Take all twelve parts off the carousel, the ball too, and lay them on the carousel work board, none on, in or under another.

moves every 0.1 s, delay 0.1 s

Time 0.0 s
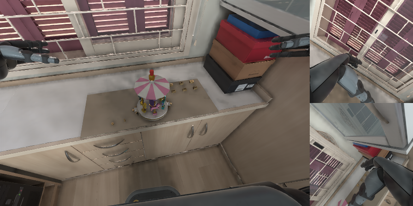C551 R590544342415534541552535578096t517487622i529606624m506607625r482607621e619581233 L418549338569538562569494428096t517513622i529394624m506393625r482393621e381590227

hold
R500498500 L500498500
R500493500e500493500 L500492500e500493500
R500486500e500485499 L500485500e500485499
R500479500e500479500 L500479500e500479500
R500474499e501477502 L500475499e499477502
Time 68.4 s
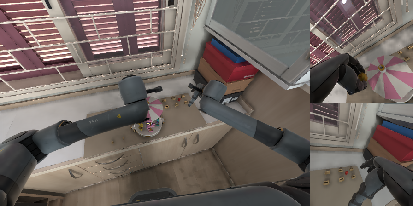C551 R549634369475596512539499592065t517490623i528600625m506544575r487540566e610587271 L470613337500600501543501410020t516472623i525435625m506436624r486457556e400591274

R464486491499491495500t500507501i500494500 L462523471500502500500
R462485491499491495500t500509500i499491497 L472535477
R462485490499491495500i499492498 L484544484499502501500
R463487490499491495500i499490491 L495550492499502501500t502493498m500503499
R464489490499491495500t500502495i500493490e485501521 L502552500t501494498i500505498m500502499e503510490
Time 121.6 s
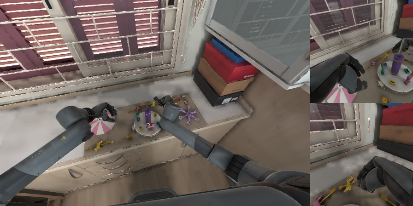C551 R508662378452579537561500580000t517540623i524554624m506550624r487540563e572616270 L447636341540592504510500400022t516472624i525434624m506434625r487460567e384594236

R511526494497500496500e503499499 L532488524500504501500
R508525495497500496500 L533492524500503502500
R506521498497500496500 L530495521500503502500
R503517498497500497500t500502500i500499500m500498499 L526498518500503501500
R501509499t500501500m500498499 L519500514501502501500
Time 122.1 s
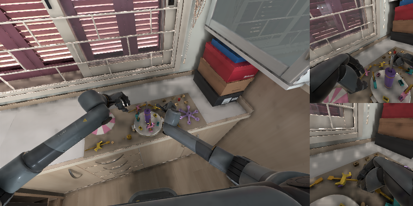C551 R513674376457584533561500580000t516538624i524554624m506553626r487540563e571616270 L463633353538593501503499400022t516472624i525434624m506434625r487460567e392598254

R500503499t500501500i500500499m500500499 L514501509
Rt500500499i500500499m500501500 L508501504500501500500
Rt500499499i500501500m500502500
Rt500499499i500502500m500503500
Rt501495500i501506500m500508500r500500501
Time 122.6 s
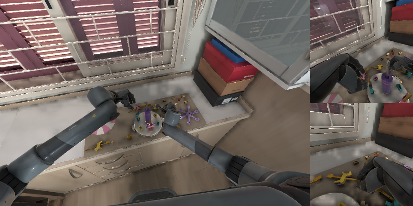C551 R513675376457584532560500580003t516536623i524556624m506554625r487540563e571616270 L467633355537593500502500400022t516472624i525434624m506434625r487460567e395599258

Rt501489500i501511500m500516500r500500502
Rt500491500i501509500m500517500r500500503 L500500501
Rt500496500m500515500r500500503
Ri500501500m500510500
Rm500505501
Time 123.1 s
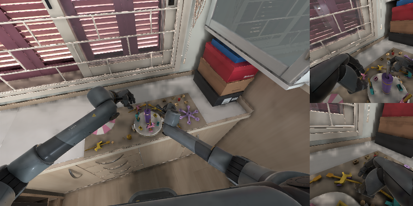C551 R513675376457585532561500580025t517527623i525566624m506570623r487540566e571616270 L467633356537593501502500400022t516472624i525434624m506434625r487460567e395599258

R500497500500499500500 L501502499
R501487500500498500500m500500502 L503508498
R503476499500497500500m500496501 L506514498
R510468494501494501500m500494500e527493495 L507516499
R516466489501491502500m500494499e536489491 L506515500t500496500i500503500m500504500
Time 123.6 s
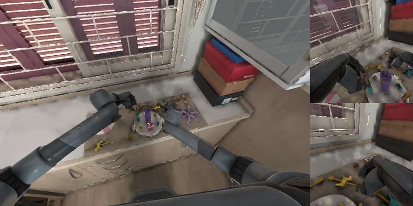C551 R515666374455584530556500583024t517528623i525566624m506570625r487540566e578614269 L469638355537593500502500400022t516472624i525434624m506434625r487460567e397601257

R517472488501492502500e533488490 L506513499i500504500m500505500
R513481490501494502500m500498500 L504510499t500498500i500502500m500501500
R506491495 Lt501496499i500501500m500502499r500500499
R501497499 Lt501500500m500501500r500500499
L500500500t501497500i500501500m500502500
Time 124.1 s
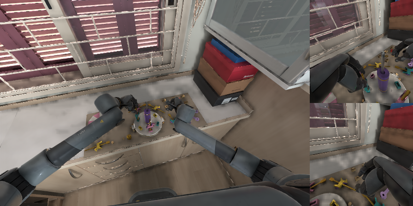C551 R520657370451583527549500587022t517528623i525566624m506566624r487540566e588611265 L471642355537593501502500400014t517468623i525437624m506438624r487460566e399603257

Lt500498500i500503500m500502500r500500501
Lt500496500i500504500m500505500r500500501
Lt499496500i500505500
Lt500496500i500505500m500505500
Lt500496500i500505500m500505500
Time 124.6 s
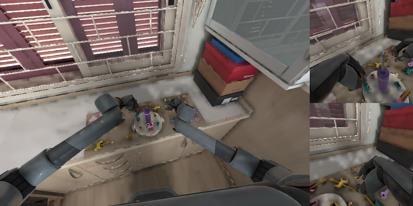C551 R520657370451583527549500587022t517528623i525566624m506566624r487540566e588611265 L471642355537593501502500400006t517464624i525441625m506443625r487460567e399603257

Lt500496500i500505500m500505500
L500499500t500496500i499505500m500504500
L501496500t500499499i500501499m500501499
L501493500t500497499i500501499m500501499r500500498
L501490501r500500497
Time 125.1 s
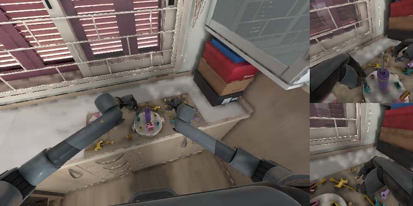C551 R520657370451583527549500587022t517528623i525566624m506566624r487540566e588611265 L471641355537593501502500400000t517462624i524445624m506447625r487460567e399603257

L501488501
L500486500r500500497
L500486499
Li500502499m500502499
L499498500t500498499r500499499
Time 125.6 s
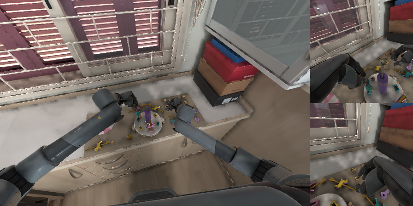C551 R520657370451583527549500587022t517528623i525566624m506566624r487540566e588611265 L471635355537593501502500400000t517460623i524445624m506447624r487460563e398602258

hold
Li500501500
L497500500500499500500
L489500499500496499500
L479500499501492497500
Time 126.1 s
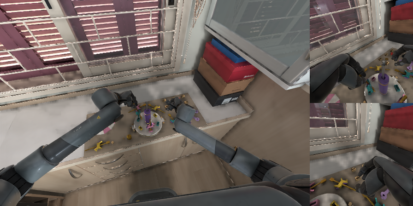C551 R520657370451583527549500587022t517528623i525566624m506566624r487540566e588611265 L469635355538593501504500400000t517460623i524446624m506448624r487459562e397601257

L468501500501488496500e490501480
L463503502501485495500e492501479
L465505508501483495500e498505483
L471507511501482496500
L483505509502483497500
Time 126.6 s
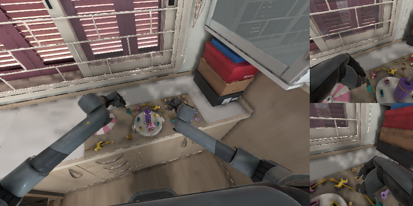C551 R520657370451583527549500587022t517528623i525566624m506566624r487540566e588611266 L453636358543589513529500404000t517460623i524446624m506448624r487459562e395603249

R501500500 L491503506503482498500
L494503505503482498500
L495503505503482498500
L496504505503482499500
L497504506503483499500
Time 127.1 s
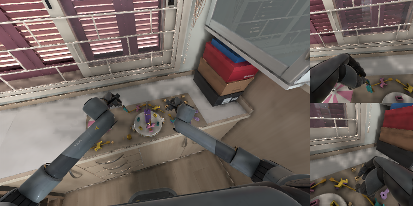C551 R520657370451583527549500587022t517528623i525566624m506566624r487540566e588611265 L448638362540586532559503419000t517460623i524446624m506448624r487459562e403610246

L498504506503483498500
L499503506503482498500e520509504
L499504506503482498500
L499505506503483498500
L500506506503483498500
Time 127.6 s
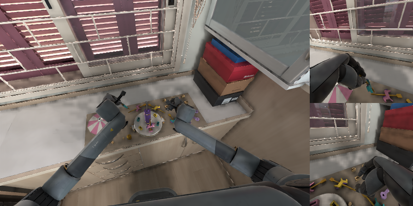C551 R520657370451583527549500587022t517528623i525566624m506566624r487540566e588611265 L446640366530583548582504443000t517460623i524446624m506448624r487459562e414616247

L500505507503482498500
L501504507503482498500
L501504507503482498500
L501505507502483498500e518499515
L501507506502483498500e511496518
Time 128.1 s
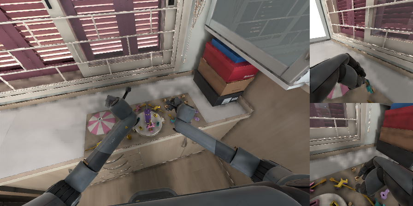C551 R520657370451583527549500587022t517528623i525566624m506566624r487540566e588611265 L446643370513579560597502476000t517460623i524446624m506448624r487459562e429619253

L500510503503484498500e505495516
L499514497502487499500e501497509
L498517486501493500500e497502494
R499498499t500497500i500502500m500502500 L497519477500498500500
R495493496500498500500 L498520475
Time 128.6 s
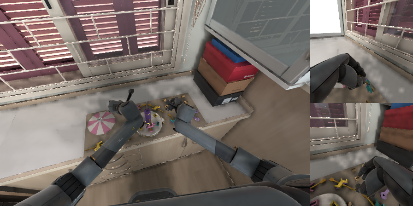C551 R520657370451583527549500587022t517528623i525566624m506566624r487540566e588611265 L445650367503576564600501495000t517460623i524446624m506448624r487459562e430618256

R491487493501497501500t500495500i500504500m500505500 L499519477499500500500
R488481490501496502500t500495500i500505500m500505500 L499521478497500500500
R484477486501494502500 L499524480496500500500
R480474482501493502500t500493500i501508500m500507500 L499525483496500500500
R476475480501493503500t500497500i500503500m500503500e506496499 L499525486495500500500
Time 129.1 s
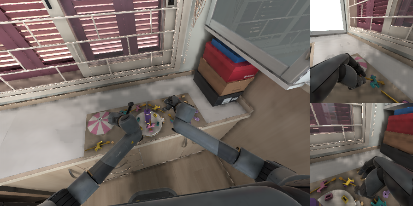C551 R513648365447581525542500591034t517522623i526572624m506572625r487540566e590610264 L444661355503579561600500495000t517460623i524446624m506448624r487459562e428621246

R473477479501492503500t500493500i501507500m500507500 L499524489494500500500
R471482479501492503500 L499521492495500500500e499500500
R473490480501493503500 L499519494495500500500
R475495481501494503500 L500515496496500501500m500502499
R481498486500496502500 L501507499t501501500i500497500m500498499r500501502
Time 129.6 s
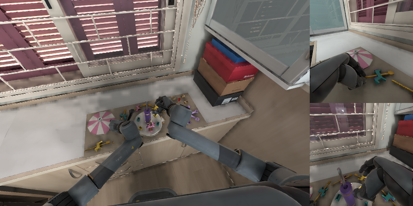C551 R499638353440578519529500596049t517514623i527580624m506580625r487540566e591610264 L444673350502584554600500495000t516462623i524446624m506445625r487459562e429621244

R488500490500497501500 Lt500507500i501491500m500492499r500501504
R495500495 Lt500510500i501488500m500489499r500501505
R499500499 Lt500509500m500489500r500500503
Lm500491501
L500500500m500494501
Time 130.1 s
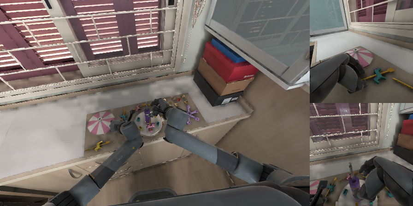C551 R494638349438577517526500597050t517514623i527580624m506580625r487540566e589611263 L444675350502585553600501495020t517471624i525435624m506435624r487460567e429621244

hold
R499502501 L500497500500501500500
R495507502 L500488499499503500500
R491511503 L498477496499505500500m500502500
R489513503e491504504 L494469488498510500500m500503500
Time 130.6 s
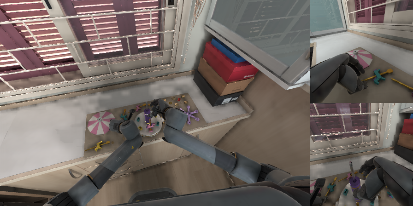C551 R493640350438577517526500597050t517514623i527580624m506580625r487540566e588612263 L444671349504585552600501492024t517472623i525434624m506431625r487460567e428621243

R489513502t500505500i500496500m500496500e491503504 L492467482497513500500
R490511501t500506500i500495500m500495500 L493472482497511501500
R494508501t500506500m500495500 L495482487498508501500
R498505501t500504500i500496500m500495500 L498491494499504500500
R500502501t500503500i500496500m500495500
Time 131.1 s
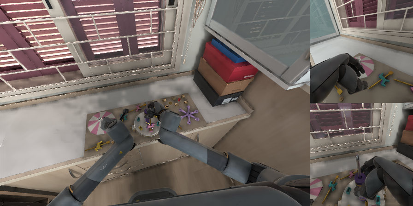C551 R488646351438577517526500597039t517520623i526576624m506575625r487540566e583614264 L441657342512587547597501474023t517473623i525434624m506434625r487460567e418620234

Rt500503500i500496500m500495500
Rt500503500i500496500m500495500 L500500500500500500500
Rt500503500i500496500m500499500
Rt500501500i500496500
Rt500502500i500501500m500498499
R500498499t500506499i500499500m500495499r500500498
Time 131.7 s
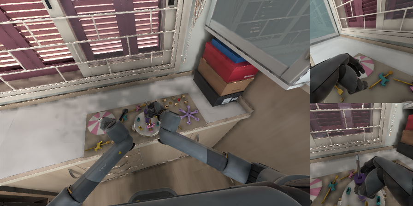C551 R488646351438577517526500597032t517523624i526571625m506571625r487540566e583614264 L441657342512587547597500474023t517473623i525434624m506434624r487460567e418620233

R500495499t501507499i500498500r500500497
R500490500t500505499m500495499
R500484501t501506499i500496499m500494498r500500497
R500478500r500500497
R500471500e504495509
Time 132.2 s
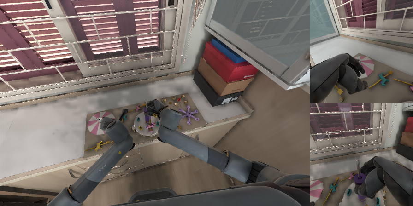C551 R488641352438577517526500597030t517524624i526570625m506570625r487540563e583613265 L441657342512587547597500474023t517473623i525434624m506434624r487460567e418620233

R500465500t500508498r500500497e504493512
R500461500t500509498i500497499e504493514
R501459500t500510498m500494499r500501497e503493514
R501458500i500496499e501493515
R501459500r500501498e499492516
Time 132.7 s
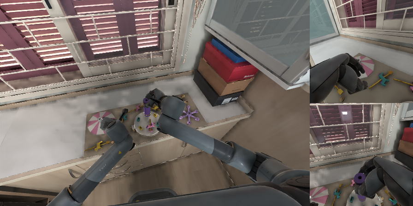C551 R488621352438577517526500597029t517524623i526570624m506570625r487541558e585610271 L441657342512587547597500474023t517473623i525434624m506434625r487460567e418620233

R501459500m500494498r500501499e498492517
R501461500e497492517
R500461500e495492518
R499462500e494491519
R499467500
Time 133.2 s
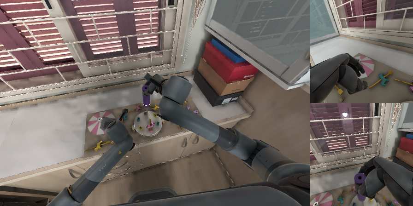C551 R489599352438577517526500597029t517524623i526570624m506569625r487542557e583606280 L441657342512587547597500474023t517473623i525434624m506434625r487460567e418620233

R499477500
R499488500
hold
hold
R509499504
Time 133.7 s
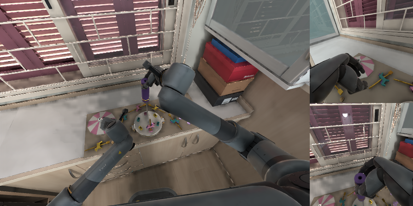C551 R488591352438577517526500597029t517524623i526570624m506569625r487542557e581603286 L441657342512587547597500474023t517473623i525434624m506434624r487460567e418620233

R518498510500501500500
R528498517500502500500
R535499523500503500500 L501499500
R540501526500503500500e521493491 L505496499499501500500
R543503527500503500500e522492489 L509492497499502500500
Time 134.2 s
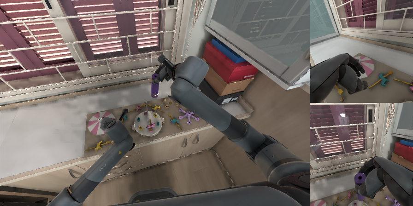C551 R504591362439577519529500596029t517524623i526570624m506569625r487542557e589601282 L442656341513588546596500473023t517473623i525434624m506434625r487460567e418620233

R544510525500503500500e520495485 L514487496499503501500
R542517523501503500500 L519484496499504501500e501500505
R539528523501503500500 L523479496499506501500
R533537522500503500500 L525477495498506501500
R524544515500503500500 L526477495497506501500
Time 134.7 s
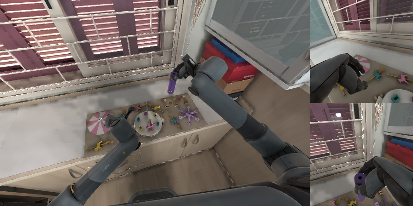C551 R524601374439577521533500594029t517524623i526570624m506569625r487542557e596600275 L451648339515589544594501466023t517473623i525434624m506434625r487460567e419620235

R515548508500503500500 L527478496498507501500
R507552504500503500500 L529479495498507501500e509501513
R502551504501503500500 L531481495498506501500e511501515
R502554503500503500500 L532482496498506500500e514501515
R502553503500503500500 L531486495497506500500e515501513
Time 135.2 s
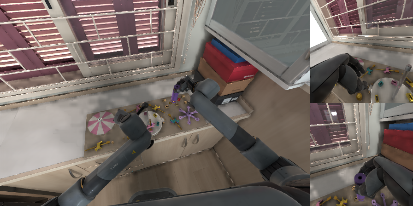C551 R530630379441577525539500592029t517524623i526570624m506569625r487542557e593608265 L469636336518591538589501454023t517473623i525434624m506434625r487460567e426621242

R502550501 L532490494497507501500
R500541499501502500500 L533493493498507501500
R501529499 L530497494499506501500
R501518499t501507499i500497500m500495499 L525499495499504501500
R501509500t500502500i500499500m500498500 L520500497498503500500
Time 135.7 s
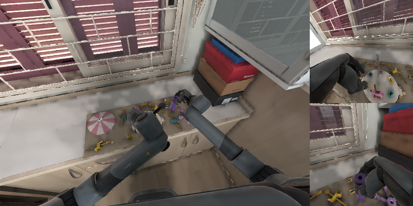C551 R531650379441576527541500591029t517524623i526570624m506569625r487542557e586613261 L485633333520592533583501445023t517473623i525434624m506434625r487460567e434621247

R500503500t500499500i500501500m500501500 L515501498499503500500
Rt500499500i500502500 L508501498
Rt500499500i500502500m500502500 L502500499
Rt500498500i500503500m500503500
Rt500494500i501506500m500507500r500499501
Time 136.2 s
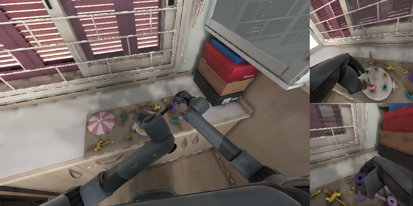C551 R531651379441576527541500591034t517521624i526572624m506572625r487542557e586613261 L490633332521593531582501443023t517473623i525434624m506434625r487460567e436621248

Rt500489500i501511500m500511499r500499505
Rr500499505 L500500500
Rr500499506
Rm500502500r500499505
hold
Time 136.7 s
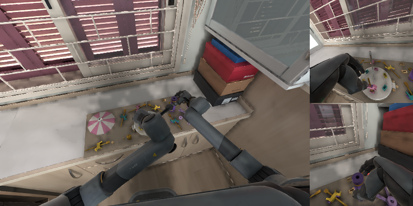C551 R531651379441576527541500591055t516511624i527583624m506583624r487540563e586613261 L490633332521593531582501443023t517473623i525434624m506434624r487460567e436621248

Rr500500502
Rr500500501
Rr500500501
R501496499 L500503501
R504489499e510494502 L501508503e498500502
R507480497e515492500 L502512504e498500502
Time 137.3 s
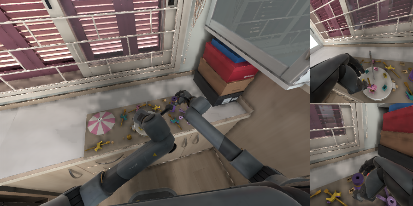C551 R532649379441576527541500591056t516510624i527583624m506583624r487540567e588612261 L490635333521593531582501443023t517473623i525434624m506434625r487460567e436621248

R510474493499501500500 L503512505e499500501
R514472489 L503512504e501500501
R519473485500501500500 L503511504e501500501
R519478485500502500500 L502510503t500495500i500504500m500505500e501500500
R515484488 L502508502
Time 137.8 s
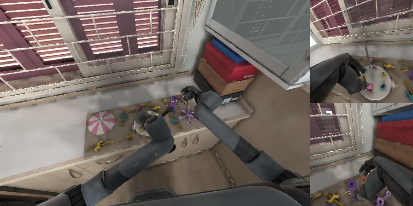C551 R539636373442576528543500590056t516510624i527583624m506583624r487540567e595608257 L491641335521593531582501443023t517473623i525434624m506434625r487460567e436621249

R509490493 L501506501t500496500i500504500
R504496497 Lt500497499i500501500r500500499
L499501500t500499500i500501500r500500501
Lt500498500m500501500r500500499
Lt500500501i500501500m500502500r500500501
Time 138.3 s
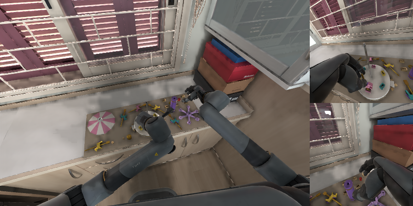C551 R542632371442577528544500590056t516510624i527583624m506583624r487540567e599606254 L491643336521593531582501443012t517467623i525438624m506439624r487460567e436621249

Lt500496500i500504500m500505500
Lt500496500m500505500
Lt500495500i500504500m500505500
Lt500496500i500504500m500505500
Lt500496500i500504500m500505500
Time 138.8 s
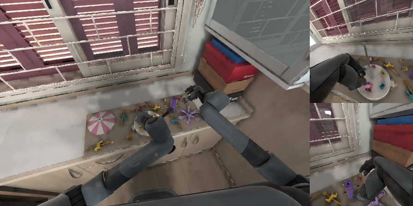C551 R542632371442577528544500590056t516510624i527583624m506583624r487540567e599606254 L491643336521593531582501443002t517462624i524443625m506445625r487460567e436621249

hold
Lt500497499i500501499m500500499r500500498
L500498500r500500497
L500495500t501495498i500503499m500501499
L500491500t501496499m500502500r500500497
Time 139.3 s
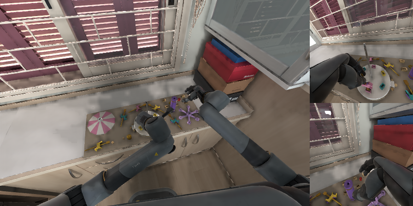C551 R542632371442577528544500590056t516510624i527583624m506583624r487540567e599606254 L491642336521593531582501443000t516460623i524443624m506448624r487460565e436621249

L500489500
L500488500
L500487500
L500489499
L501494500r500499499
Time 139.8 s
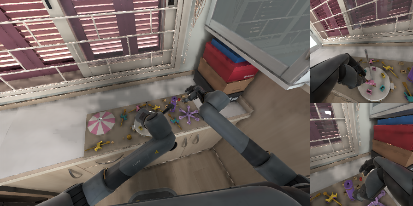C551 R542632371442577528544500590056t516510624i527583624m506583624r487540567e599606254 L491635335521593531582501443000t517459623i524445624m506449624r487460563e438621250

L500498500
hold
hold
R502498499 L491499498500503499500e487500496
R504496499 L480498495501506498500e474500489
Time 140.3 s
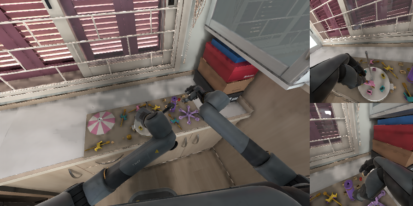C551 R542632371442577528544500590056t516510624i527583624m506583624r487540567e599606254 L491635335521593531581501442000t517459623i524445624m506449624r487459562e438621250

R504495498 L467498493502509498500e462499480
R504494497 L458498493502511498500e454495473
R506494496 L454500496503512497500e450490470
R507495495 L455502499503513496500e450485468
R507494495 L455507502504513495500e453480466
